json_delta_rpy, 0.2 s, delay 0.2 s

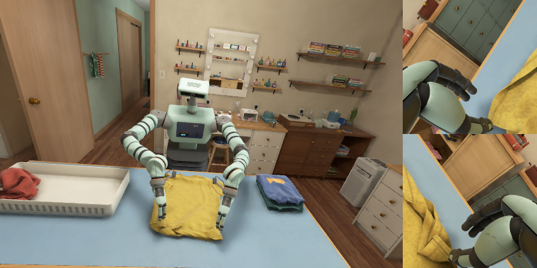R 725 -121 885, 7 1 -100, 98 21 7, 29, tips 13 18 105, 18 59 105, 3 60 105. L 762 124 883, 7 -3 -100, -94 34 -7, 37, tips 13 -14 105, 18 -64 106, 3 -64 105. Base. Camera 1287 -68 1514, -91 12 -41, 8 99 11

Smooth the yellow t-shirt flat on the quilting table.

{"right": {"position": {"x": 1.1, "y": -0.3, "z": -14.3}, "rotation": {"roll": 0.0, "pitch": 0.6, "yaw": 0.1}}, "left": {"position": {"x": 1.9, "y": 0.2, "z": -16.4}}}
